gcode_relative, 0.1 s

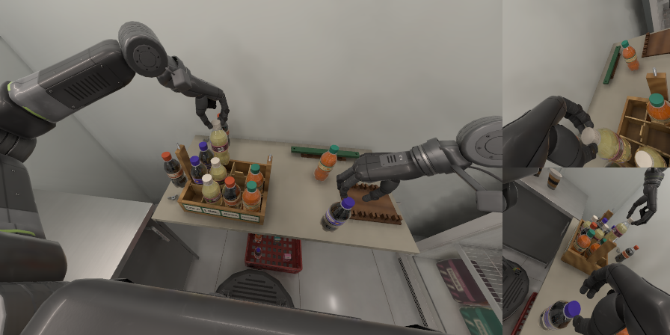R 313 -221 1123, 0 1 -100, 22 97 1, 34, tips 15 22 124, 23 71 125, 6 71 125, -10 40 66, -21 39 60. L 468 165 1193, 0 -1 -100, -73 68 -1, 20, tips 15 -30 124, 24 -65 125, 6 -64 125, -10 -43 56, -22 -42 50. Head 7 50. Camera 68 9 1484, 64 8 -77, 12 -99 0

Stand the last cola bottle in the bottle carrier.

T1 G91 G1 X0.0 Y0.0 Z0.0 A0.0 B0.0 C0.0 S34.5
T2 G91 G1 X-0.5 Y-0.8 Z-11.5 A-0.3 B0.2 C0.0 S4.8
